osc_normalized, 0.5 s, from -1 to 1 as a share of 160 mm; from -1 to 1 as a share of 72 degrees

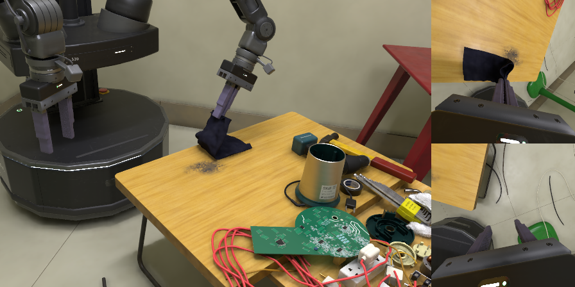R 470 -251 474, 0 0 -100, 51 -86 0, 60. L 481 200 420, 1 -51 -86, -1 -86 51, 3. Camera 1266 -503 937, -65 57 -50, 64 77 6

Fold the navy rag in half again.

[0.000, 0.002, 0.001, 0.000, 0.000, 0.000, -0.10, 0.005, 0.307, -0.377, -0.186, 0.013, 0.014, 1.00]
